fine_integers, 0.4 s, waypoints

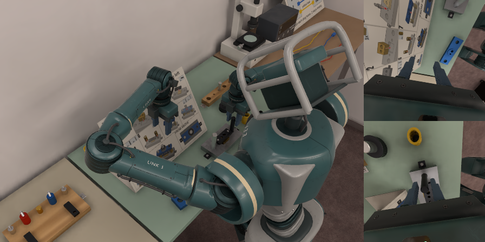R 343 -195 87, -1 0 -100, -100 -9 1, 31. L 405 129 231, 0 0 -100, -100 -8 0, 49. Base. Camera -219 629 1066, 51 -49 -71, -68 -73 1
34299,-19458,8703,23176,-21195,-124,3122,40463,12863,23122,-23078,21284,-74,4871,0,0,0

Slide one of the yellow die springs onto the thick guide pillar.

33930,-21491,14830,23175,-21194,-127,3122,42662,14424,29020,-24381,20211,-684,4871,9,2,1
